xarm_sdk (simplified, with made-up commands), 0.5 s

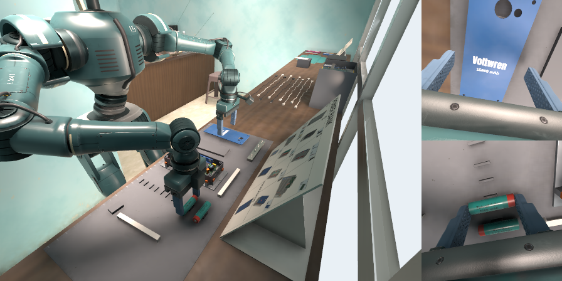R 515 -178 26, 0 0 -100, 0 100 0, 64. L 424 216 43, 0 0 -100, -4 -100 0, 100. Base. Camera 754 -465 462, -43 72 -54, 85 52 2
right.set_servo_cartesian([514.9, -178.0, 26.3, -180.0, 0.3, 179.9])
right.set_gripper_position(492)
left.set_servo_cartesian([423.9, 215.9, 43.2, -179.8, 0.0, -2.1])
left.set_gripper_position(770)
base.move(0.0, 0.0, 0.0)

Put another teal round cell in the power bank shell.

right.set_servo_cartesian([511.3, -168.3, 75.3, -180.0, 0.3, 168.4])
right.set_gripper_position(455)
base.move(-0.2, -0.1, 0.0)
